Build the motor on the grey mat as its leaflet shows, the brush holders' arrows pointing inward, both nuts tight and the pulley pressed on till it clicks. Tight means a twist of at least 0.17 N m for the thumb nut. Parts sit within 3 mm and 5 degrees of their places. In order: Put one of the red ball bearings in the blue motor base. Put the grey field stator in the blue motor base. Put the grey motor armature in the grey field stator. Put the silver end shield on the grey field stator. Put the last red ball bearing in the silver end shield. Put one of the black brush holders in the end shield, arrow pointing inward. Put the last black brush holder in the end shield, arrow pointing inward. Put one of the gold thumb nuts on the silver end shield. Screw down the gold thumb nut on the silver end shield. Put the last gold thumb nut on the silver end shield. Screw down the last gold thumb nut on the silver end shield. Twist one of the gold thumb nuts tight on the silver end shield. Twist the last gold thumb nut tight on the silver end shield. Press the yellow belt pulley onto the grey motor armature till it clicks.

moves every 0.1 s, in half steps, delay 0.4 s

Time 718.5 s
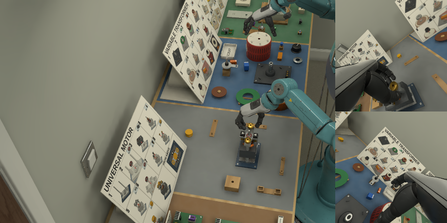C546 R567806652500600500403500526096t515488623i521606624m504606625e653793659 L544823538501600501600499503031t515477625i524430625m506430625e612783479

L500500500
Lt500494500i500505500m500505500
Lt500495500i500506500m500505500
Lt499500500i500505500m500505500
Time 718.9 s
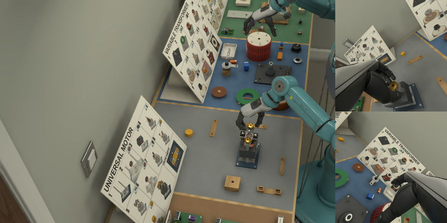C546 R567806652500600500403500526096t515488623i521606624m504606625e653793659 L544823538500600500600500509031t515476625i524430625m506430625e612785481

Li500506500m500505500
L500500500500512500500t500492498i499503499m500502499
L500502500500540500500t502477493i498508497m499507496
L502502501500560500500t504466486i497513494m499513493
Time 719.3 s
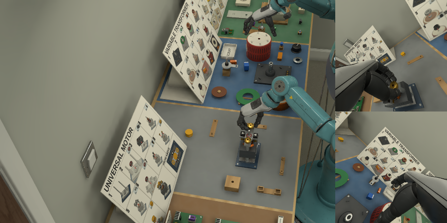C546 R567806652500600500403500526096t515488623i521606624m504606625e653793659 L544823538500600500600500509019t516471625i524437626m506437625e612785481

L500500500500568500500t504464484i497516494m499515493
L500500500500570500500t502465484i497518493
L499500502500570500500t499467485
L499500502501570498500t496468485
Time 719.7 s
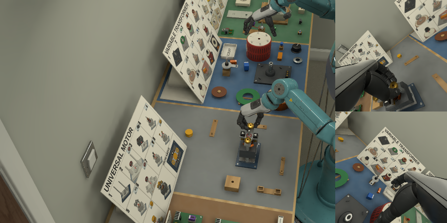C546 R567806652500600500403500526096t515488623i521606624m504606625e653793659 L544823538500600500600500491015t517469625i524439626m506439625e612782478

L501500503501570498500t493468485
L500498500500556500500
L498498499502530501500t491470486m501515493
hold
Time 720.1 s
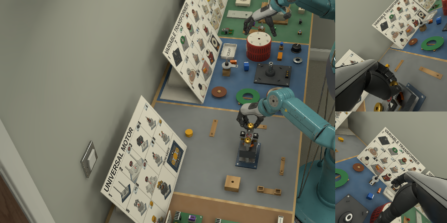C546 R567806652500600500403500526096t515488623i521606624m504606625e653793659 L544823538500600499583500444011t523466624i524439625m504441624e607771466

L494498493t489473487i498512495m500517491
Li498509496
hold
Lt489474487i499507497m501518490
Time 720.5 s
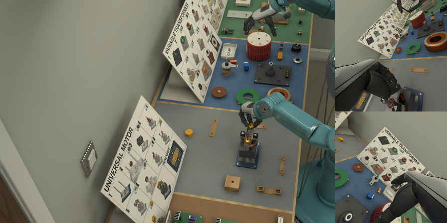C546 R567806652500600500403500526096t515488623i521606624m504606625e653793659 L545823539500600501560501420006t524462623i523444624m505439625e601762462

L498500499500500500500
Lt488474487
L495500496t489475487i499504498
Lt501476488i498510496m498516493
hold
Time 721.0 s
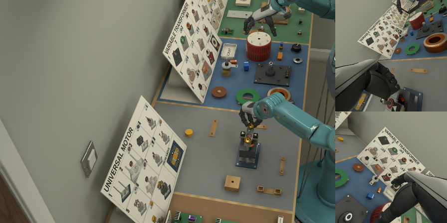C546 R567806652500600500403500526096t515488623i521606624m504606625e653793659 L545823539500600501560501420005t522462623i523446623m505438625e602762462

hold
Li496513495m499516493
Lt499479489
Lt498483492i497511496m498513494
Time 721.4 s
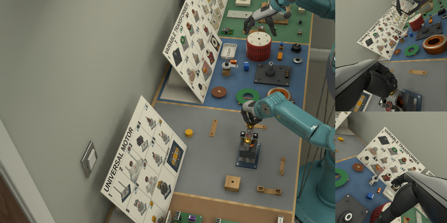C546 R567806652500600500403500526096t515488623i521606624m504606625e653793659 L546823540500600502559501420000t520454621i524446623m507441624e602763462

Lt496500499i500500499m498503497
Lt495518503i502489501m499493500
Lt495523504i501488501m500489501
Lt494524504i501489501m500489501
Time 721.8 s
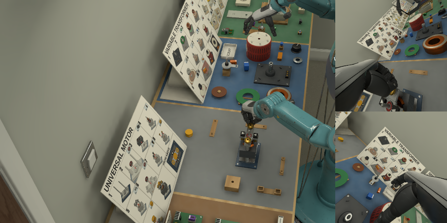C546 R567806652500600500403500526096t515488623i521606624m504606625e653793659 L546823540500600502559501420000t520454621i522445624m509442625e601763462

Lt491526503m500494500
Lt491518501
Lt498504500
Lt501496500m500501500
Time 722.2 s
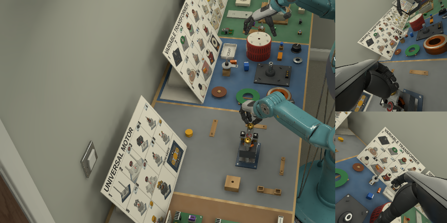C546 R567806652500600500403500526096t515488623i521606624m504606625e653793659 L545822540500600502560502420012t522460622i524434625m507433625e601763462

hold
Lt501496500
Lt501498500
hold
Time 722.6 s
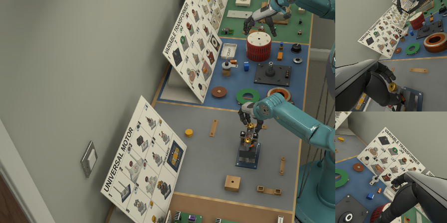C546 R567806652500600500403500526096t515488623i521606624m504606625e653793659 L545823539500600501560501420037t513482624i524430626m507429625e602762462

hold
L496476494497492501500i500499500m500499501
L491456485497482501500
L489456478498462499500
L490470472500442500500
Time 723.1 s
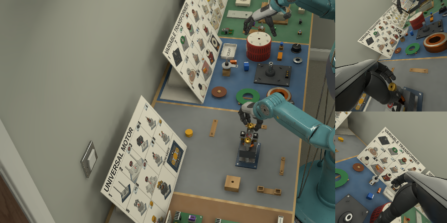C546 R567806652500600500403500526096t515488623i521606624m504606625e653793659 L545823539500600501560501420031t515477624i524430626m507430625e602762462

L490480470500430500500
L491488468500426500500
L489496468500426500500
L489500468498426499500
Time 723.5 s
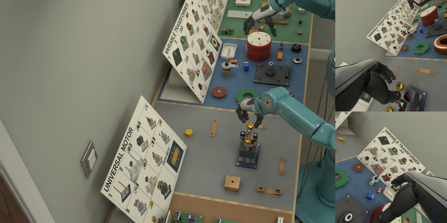C546 R567806652500600500403500526096t515488623i521606624m504606625e653793659 L543816535500600500575500434032t515477624i524430626m507429626e602760460

L489504469498426499500
L490510470498426499500
L490518470498428499500
L492528473498434499500
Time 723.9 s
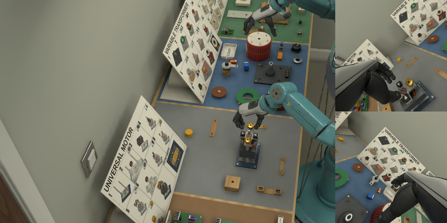C546 R567806652500600500403500526096t515488623i521606624m504606625e653793659 L541813529500600500598500481032t515477624i524430626m507429626e607766462

L495538481498456499500
L497542490498478499500
L499530497
hold
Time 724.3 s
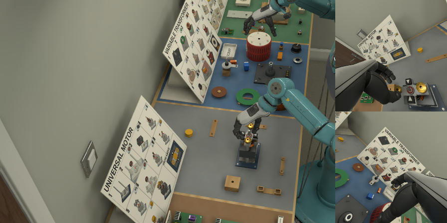C546 R567806652500600500403500526096t515488623i521606624m504606625e653793659 L539816522501600500594499533032t515477624i524430626m507429626e608776472

hold
hold
hold
L504500506
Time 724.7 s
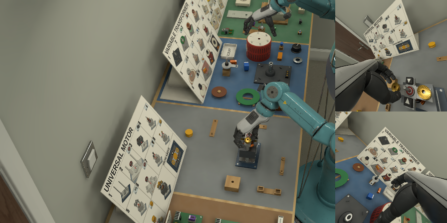C546 R567806652500600500403500526096t515488623i521606624m504606625e653793659 L539822520501600500588499547032t515477624i524430626m507429626e609781477

L507500509e497500501
Le496498500
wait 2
Lt500497500i500503500m500504500
Lt500495500i500506500m500506500
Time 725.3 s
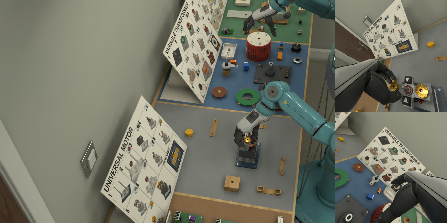C546 R567806652500600500403500526096t515488623i521606624m504606625e653793659 L539823521501600500588499547032t515477624i524430626m507429626e609781478

Lt500495500m500506500
Lt500496500i500506500m500506500
Lt500496500i500506500m500506500
Lt500499500i500506500m500502499
L499500502500504500500i500502500m500503499
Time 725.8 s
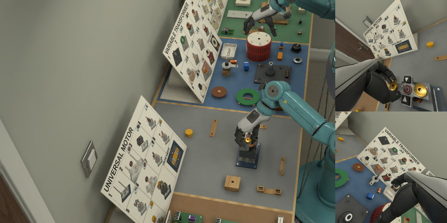C546 R567806652500600500403500526096t515488623i521606624m504606625e653793659 L539823521501600500588499547027t515474624i524432626m507433626e609781478

L501500503500526500500t501487496i499506497m499508496
L502500501500548500500t502474491i498511495m499514494
L502500501500560500500t503470488i497513495m499516493
L500498500500564500500t501475491i498511496m499514494
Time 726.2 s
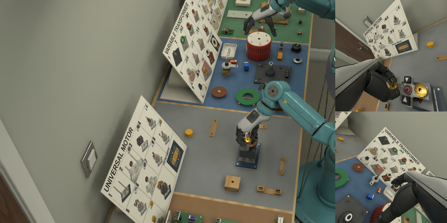C546 R567806652500600500403500526096t515488623i521606624m504606625e653793659 L539822521501600499588499547019t515471625i524438626m507437626e609781478

L500498500502564501500t499473489i497513495m499515493
L500498500502562501500t498470487i497515494m499516492
L500498500502562501500t498469486m500516492
L500500500500564500500t497469486
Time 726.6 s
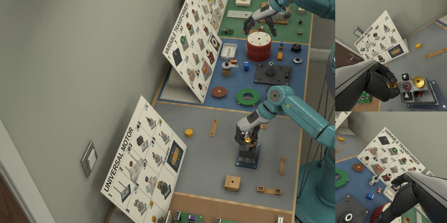C546 R567806652500600500403500526096t515488623i521606624m504606625e653793659 L539823521501600499597499526014t518469624i524440625m506438625e610775470

L500500500501564498500i498516494
L500498500501558498500t495470486
L500498500500538500500
hold
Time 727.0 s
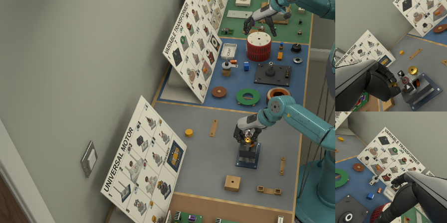C546 R567806652500600500403500526096t515488623i521606624m504606625e653793659 L540823521500600499597500474013t520468624i523440625m505440625e609764459

Lt492470486i497515494
hold
Lt490470486i497514494
hold
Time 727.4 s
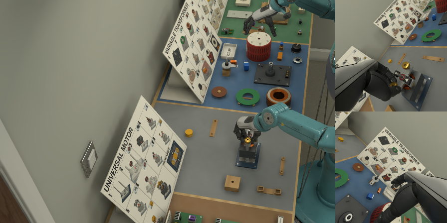C546 R567806652500600500403500526096t515488623i521606624m504606625e653793659 L540823521500600499580499440012t522467624i524441625m506440625e605754455

hold
hold
Lt496485495i499505499m499509497
Lt503500500i501497501m499501500
Lt503501500i501497501
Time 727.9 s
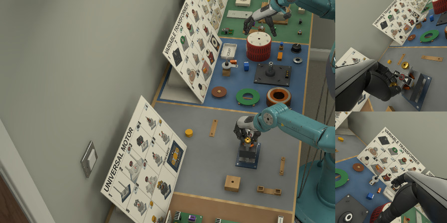C546 R567806652500600500403500526096t515488623i521606624m504606625e653793659 L540823522500600499579499439011t521467624i523442624m506439625e605754455

L495500496500500500500t502501500i500497500m500500499
Lt500501500i500497500m500499499
Lt499502500i500497500m500498500
Lt496507500i500491500m500493500
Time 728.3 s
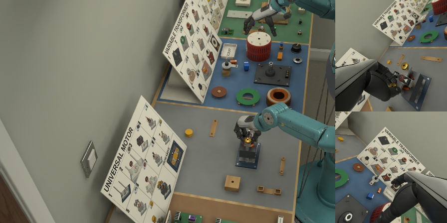C546 R567806652500600500403500526096t515488623i521606624m504606625e653793659 L540822522500600499579499439014t521469624i524442625m506438626e605754455

Lt493507500
Lm501495500
Lt497501500i500498501
hold
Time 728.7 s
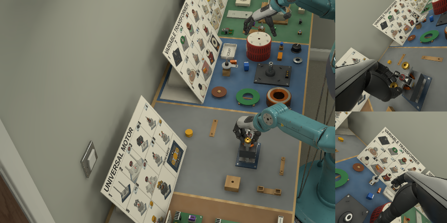C546 R567806652500600500403500526096t515488623i521606624m504606625e653793659 L539822521500600499579499439020t522472624i524438625m506436625e605754455

Lt499499500
hold
hold
L502502501500464500500
L502502501500426500500
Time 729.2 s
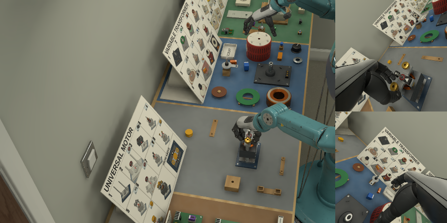C546 R567806652500600500403500526096t515488623i521606624m504606625e653793659 L539822521500600499579499439031t516477624i524430626m507430625e605754455

L500500500500408500500
L496498498499406502500
L496498498499406502500e507582568
L500500500500412500500
L502498501498444499500
